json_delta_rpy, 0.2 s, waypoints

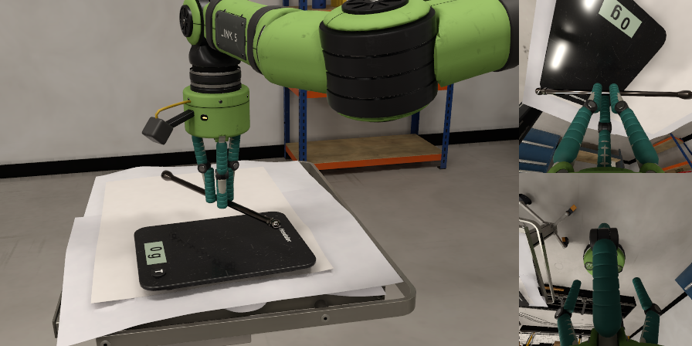R 516 -329 995, 0 0 -100, 0 -100 0, 102. L 521 339 869, 3 -2 -100, 95 31 2, 14. Camera 61 883 1150, 55 -76 -33, -81 -58 -2

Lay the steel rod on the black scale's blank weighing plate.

{"right": {"position": {"x": -0.2, "y": 0.0, "z": 0.2}}, "left": {"position": {"x": -22.7, "y": 13.9, "z": -8.0}, "rotation": {"roll": 0.1, "pitch": -0.5, "yaw": -11.5}, "grip": 0.07}}
